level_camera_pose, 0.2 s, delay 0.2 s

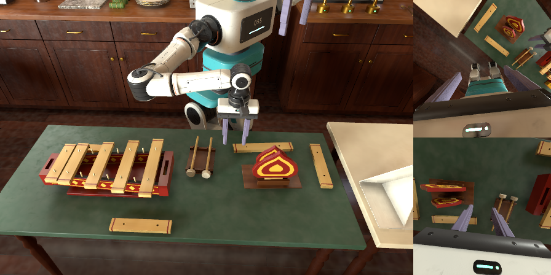R 101 689 735, 0 100 0, -100 0 6, 55. L 312 390 1016, 0 100 0, -70 0 -72, 128. Base. Camera 871, 0 68 74, 100 0 0
R525672434500600500400500506055 L578598504500600500430500428128 B500500500

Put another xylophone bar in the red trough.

R556670437500600500400500505060
